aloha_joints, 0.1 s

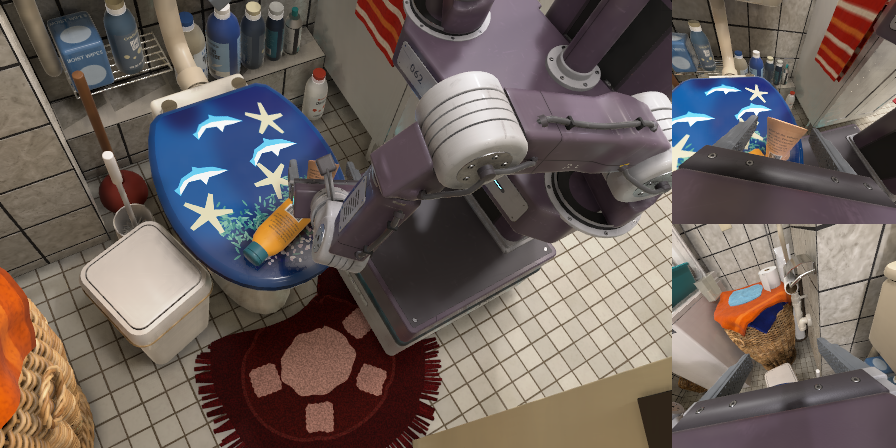R joints 38 -6 143 101 38 54, 443 -286 842, 86 9 -50, 7 -100 -5, 110. L joints -15 65 101 69 58 16, 318 -97 546, -37 -72 -59, -89 45 0, 88. Torso joints 380. Camera 654 297 1361, -33 -32 -89, -86 49 15
[-0.267, 1.136, 1.766, 1.208, 1.006, 0.282, 0.80, 0.661, -0.103, 2.498, 1.769, 0.660, 0.938, 1.00, 0.380]

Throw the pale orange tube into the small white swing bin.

[-0.266, 1.135, 1.764, 1.206, 1.007, 0.285, 0.47, 0.661, -0.102, 2.497, 1.768, 0.661, 0.938, 1.00, 0.380]
